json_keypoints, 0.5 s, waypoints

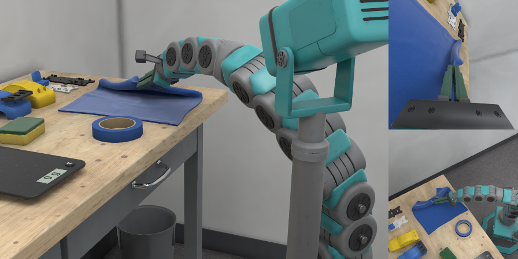R 634 210 950, 87 19 -45, 49 -44 75, 4. Camera -732 643 1325, 87 -37 -33, -39 -92 0
{"arm": {"points": [529.1, 186.4, 1003.9, 627.9, 215.1, 941.0, 639.6, 204.5, 959.2]}}

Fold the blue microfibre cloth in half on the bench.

{"arm": {"points": [523.1, 191.2, 1001.3, 623.9, 218.0, 941.1, 633.4, 209.4, 956.5]}}
